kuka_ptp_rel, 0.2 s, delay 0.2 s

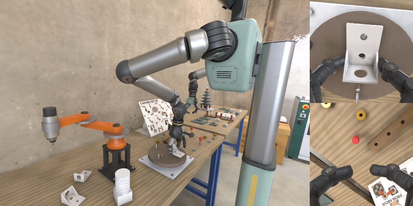R joints 83 66 -107 120 -70 -14 91, 393 -325 180, 0 0 -100, 63 78 0, 22, tips 0 -21 129, 23 101 130, 0 19 131, -23 102 129. L joints 71 30 -125 128 -62 -43 93, 259 138 88, 7 -2 -100, -1 100 -2, 41, tips 0 30 144, 23 -78 145, 0 -28 146, -23 -86 142. Torso joints 885. Base. Camera -128 801 496, 62 -76 -19, -77 -64 4

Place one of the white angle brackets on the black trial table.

R: GRIP(22.6)
L: PTP_REL {A1 -0.33, A2 0.12, A3 -0.06, A4 -0.62, A5 0.64, A6 -0.05, A7 -0.92}
L: GRIP(26.6)
